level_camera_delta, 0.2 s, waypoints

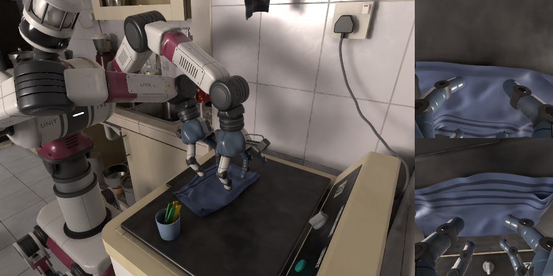R -6 417 630, 33 89 -31, 67 1 74, 48, tips 0 -34 145, 23 101 130, 0 32 146, -23 101 131. L 64 417 569, 8 99 -8, -67 0 -75, 47, tips 0 33 145, 23 -103 129, 0 -32 147, -23 -101 131. Camera 459, -1 46 89, 100 3 0

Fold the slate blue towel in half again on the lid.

R499516501t500500500i500501499m500501501r500502498 L500515500t500500500i500500500m500501500r500498498
